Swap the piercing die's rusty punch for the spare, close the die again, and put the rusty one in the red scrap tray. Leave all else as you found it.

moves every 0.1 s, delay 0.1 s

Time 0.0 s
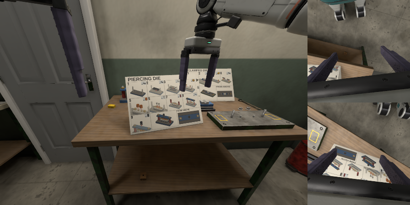C524 R543530354500600500410500457128e583489296 L453515287500600500410500457128e416483232 E475524

hold
R500498500 L500498500
R500494500e500494500 L500494500e500494500
R500488500e500488500 L500488500e500487500
R500483500e501482500 L500483500e499482500
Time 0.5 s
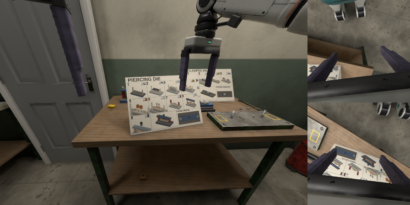C524 R543529354500600500410500457128e583489296 L453515287500600500410500457128e416483232 E475524

R500479500e500479500 L500479500e500479500
R500474500e498477500 L500474500e502478501
R500474500e497478500 L500475500e503478501
R500478500e499479500 L500479500e501479500
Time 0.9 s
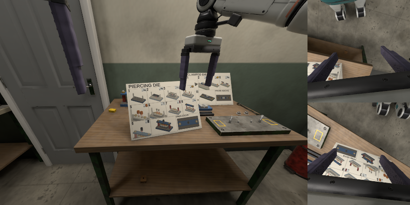C524 R543528354500600500410500457128e582489296 L453514287500600500410500457128e417483232 E475524

R500481500e500480500 L500480500e500480500
R500480500e500480500 L500479500e500480500
R500479500e500480500 L500479500e501479500
R500480500e500480500 L500481500e499480500
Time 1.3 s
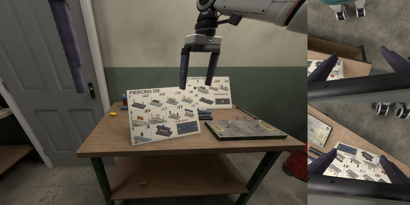C524 R543528354500600500410500457128e582489296 L453514287500600500410500457128e417483232 E475524

R500481500e500480500 L500481500e499480500
R500480500e500480500 L500480500e500480500
R500480500e500480500 L500479500e500480500
R500480500e500480500 L500480500e499480500
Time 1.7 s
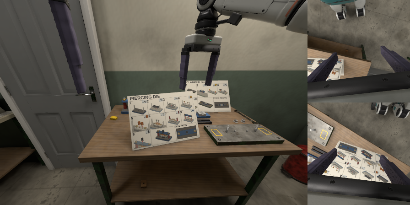C524 R543528354500600500410500457128e582489296 L453514287500600500410500457128e417483232 E475524

R500480500e500480500 L500480500e499480500
R500481500e501480500 L500481500e499480500
R500480500e500479500 L500480500e500480500
R500480500e500480500 L500480500e500480500
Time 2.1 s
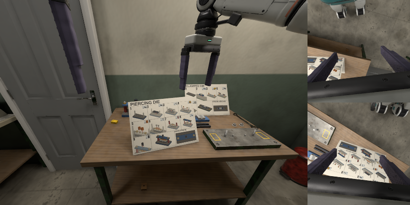C524 R543528354500600500410500457128e582489296 L453514287500600500410500457128e417483232 E475524

R500483500e502481500 L500483500e498480500
R500488500e504483500 L500488500e496483499
R500494500 Le497491499
hold
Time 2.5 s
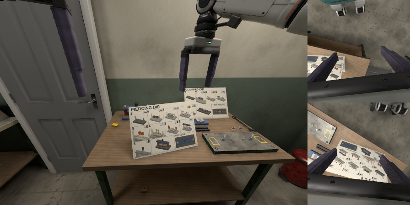C524 R543530354500600500410500457128e583489296 L453516287500600500410500457128e415483232 E475524

hold
hold
hold
L500499500 B502500502
B510500509
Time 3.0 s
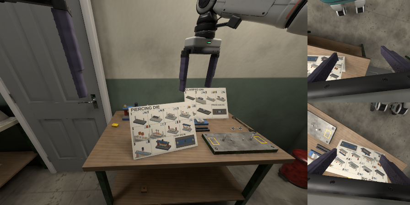C524 R543530354500600500410500457128e583489297 L453516287500600500410500457128e416483232 E475524

B524500521
B539501533
R496502504 B550502543
L497501502 B556503548
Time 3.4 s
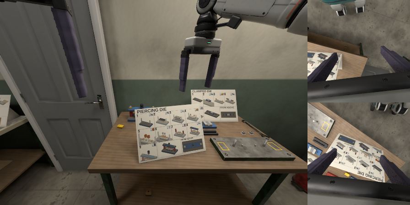C523 R543529354500600500410500457128e580489301 L453515287500600500410500457128e414483233 E475524

B557503550
B554502546
B546501539
B533501529
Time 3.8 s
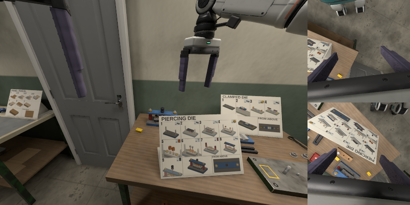C524 R543530354500600500410500457128e581489299 L453516287500600500410500457128e415483232 E475524

R502499498 B518501517
R503498496 L502498497
hold
hold
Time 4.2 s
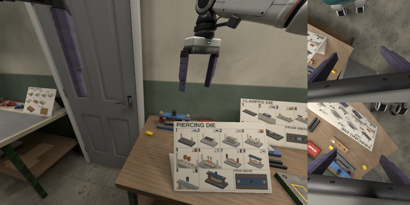C524 R543530354500600500410500457128e584489296 L453515287500600500410500457128e416483232 E475524

hold
hold
hold
hold
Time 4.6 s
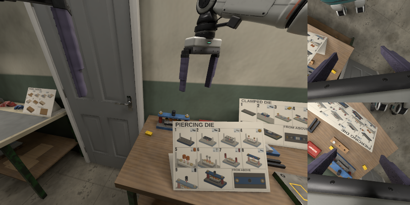C524 R543530354500600500410500457128e584489296 L453515287500600500410500457128e416483232 E475524

hold
B507500506
B520500518
B536501531
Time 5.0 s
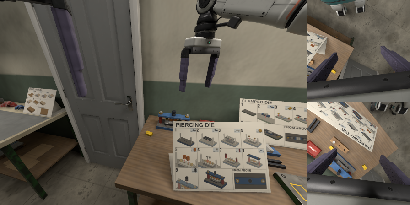C523 R543529354500600500410500457128e581489299 L453515287500600500410500457128e414483233 E475524

R496502504 B548502541
L497502503 B555503548
B557503550
B555502548
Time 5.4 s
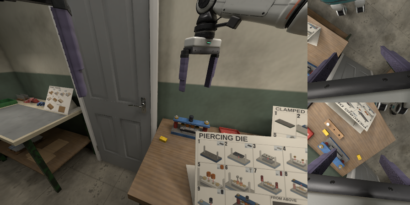C524 R543530354500600500410500457128e580489300 L453516287500600500410500457128e414483233 E475524

L500499499 B547501542
B536501532
B522501519
R502498497
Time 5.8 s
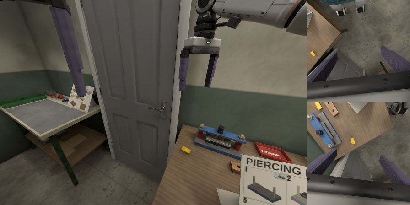C524 R543530354500600500410500457128e583489297 L453516287500600500410500457128e416483231 E475524

R503499497
L503499498
hold
hold
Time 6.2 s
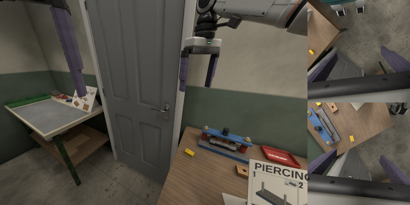C523 R543530354500600500410500457128e583489297 L453515287500600500410500457128e415483232 E475524

hold
hold
hold
E488505
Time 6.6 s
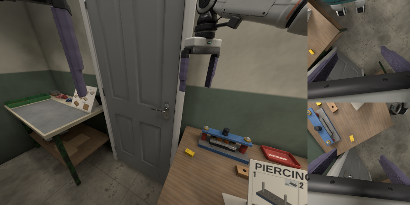C524 R543530354500600500410500457128e583489296 L453515287500600500410500457128e416483232 E475524

E461517
E427533
E400546
E388551
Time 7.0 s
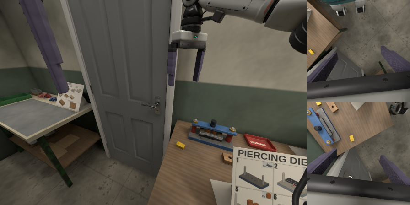C528 R518528360500600500419500441128e569487311 L443514277500600500419500441128e417481216 E464529

E395547
E422535
hold
hold
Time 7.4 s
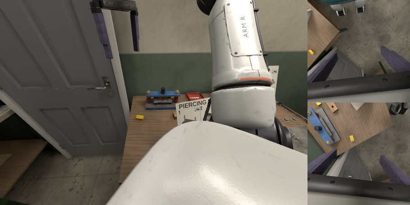C539 R463524357500600500450500413128e529483333 L428510251500600500450500413128e429477184 E440539

hold
hold
hold
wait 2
R505507507500505500460
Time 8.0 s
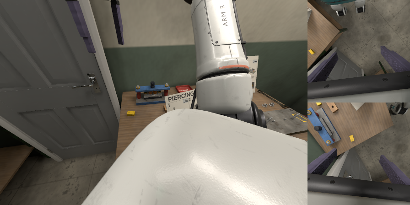C540 R458523356500600500454500411128e525483334 L427509248500600500454500411128e431477182 E438540

R511515515500512500460
R516522522500519500460
R518525526500524500500
R519526527500528500471
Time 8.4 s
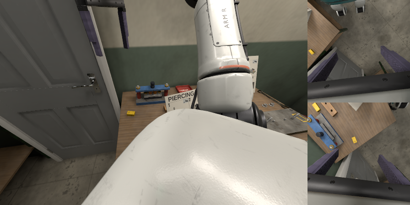C540 R463531363500600500436500423096e531486338 L427509248500600500454500411128e431477182 E438540

R518525527500531500500
R517524524500531500500
R516523523500531500500
R515521522500531500500
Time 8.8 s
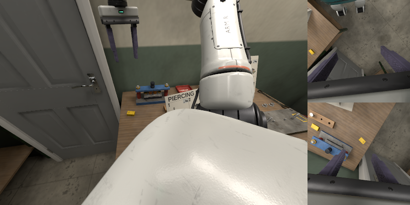C540 R471542374500600500408500460078e537491342 L427509248500600500454500411128e431477182 E438540

R515521521500531500500
R515521520501531500500
R514521520501531500500
R514520520500532500500
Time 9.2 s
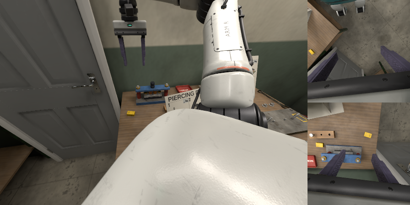C540 R478551383500600500400500506078e541494344 L427509248500600500454500411128e431477182 E438540

R514520521500532500500
R514521521500531500500
R515521521500531500500
R515521522500531500500
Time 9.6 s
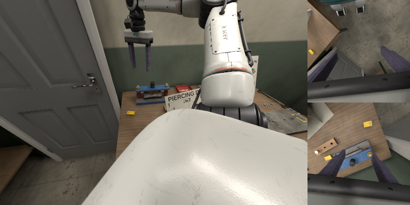C540 R484560392499600500415500552078e543497346 L427509248500600500454500411128e431477182 E438540

R516522522500531500500
R517523524500531499500
R517525525501531499500
R517528525501529500500
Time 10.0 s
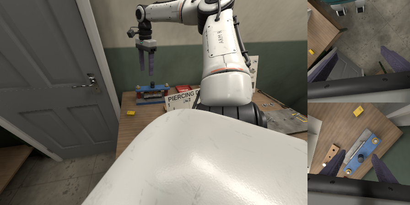C540 R491570403500600499448501585078e542502349 L427509248500600500454500411128e431477182 E438540

R517529524501526500500e496511506
R513527518500521500500
R507523511500514500500
R503514505501507500500
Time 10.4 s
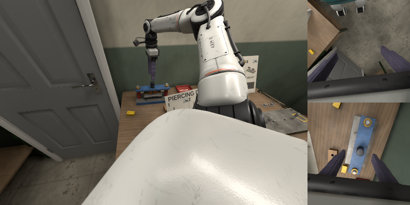C540 R497582411500600499482501598078e540506351 L427509248500600500454500411128e431477182 E438540

hold
R500499500
hold
R500502500
